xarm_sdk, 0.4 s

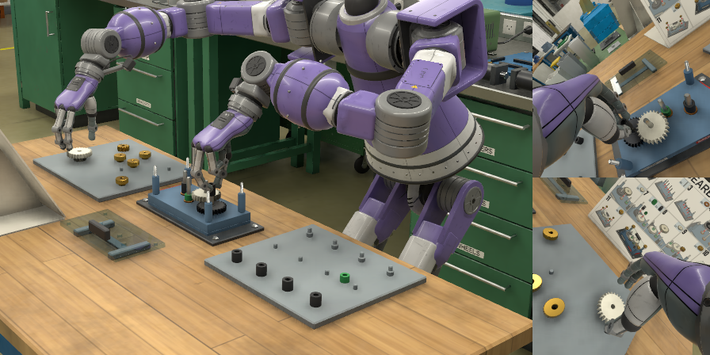R 551 -403 62, 2 0 -100, 94 35 1, 67, tips 15 5 125, 24 87 126, 7 88 126, -10 40 66. L 518 54 88, 3 0 -100, -100 0 -3, 8, tips 15 -34 124, 24 -57 125, 6 -58 125, -10 -43 55. Base. Camera 1408 1311 662, -59 -73 -34, -78 63 1
right.set_servo_cartesian([551.4, -403.3, 62.0, 179.2, 0.3, 110.6])
right.set_gripper_position(595)
right.move_thumb(15.3, 5.5, 124.6)
right.move_index(24.0, 87.3, 125.6)
right.move_middle(6.5, 87.9, 125.5)
right.move_ring(-10.1, 39.7, 65.5)
left.set_servo_cartesian([518.3, 54.2, 87.9, -178.0, 0.1, -90.1])
left.set_gripper_position(73)
left.move_thumb(14.7, -34.3, 124.2)
left.move_index(23.8, -57.2, 125.3)
left.move_middle(6.3, -57.9, 125.1)
left.move_ring(-9.9, -42.8, 55.4)
base.move(0.0, 0.0, 0.0)

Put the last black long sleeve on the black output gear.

right.set_gripper_position(596)
right.move_thumb(15.4, 5.5, 124.6)
right.move_index(24.0, 87.5, 125.6)
right.move_middle(6.6, 88.1, 125.5)
right.move_ring(-10.0, 39.8, 65.3)
left.set_servo_cartesian([518.8, 55.0, 69.7, -178.0, 0.0, -90.1])
left.set_gripper_position(0)
left.move_thumb(15.9, -42.4, 122.0)
left.move_index(22.7, -52.4, 123.9)
left.move_middle(6.1, -54.8, 123.7)
left.move_ring(-9.9, -42.4, 55.6)
base.move(-0.1, 0.0, 0.0)
